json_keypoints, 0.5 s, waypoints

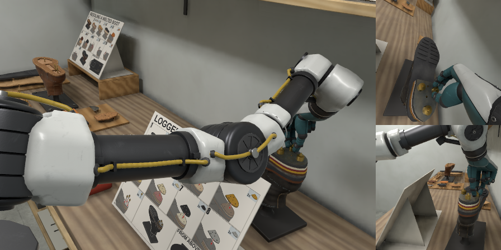R 513 -632 237, 0 0 -100, 97 23 0, 10, tips 15 34 124, 24 59 125, 6 58 125, -10 43 55, -22 42 51. Base. Camera -267 -396 658, 90 4 -44, 7 -100 4
{"arm": {"points": [513.5, -632.6, 357.2, 499.0, -635.8, 237.2, 527.8, -629.1, 237.2], "thumb": [15.5, 34.1, 124.2], "index": [23.9, 58.7, 125.0], "middle": [6.4, 58.5, 124.6], "ring": [-10.0, 43.4, 55.5], "little": [-21.9, 41.9, 50.5]}, "base": [0.0, 0.0, 0.000]}

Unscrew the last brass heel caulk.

{"arm": {"points": [514.2, -632.1, 357.2, 494.9, -625.1, 237.3, 532.4, -638.3, 237.1], "thumb": [15.6, 29.5, 124.4], "index": [24.4, 63.3, 125.0], "middle": [6.5, 62.5, 124.8], "ring": [-10.3, 42.8, 55.6], "little": [-21.5, 41.9, 50.5]}}
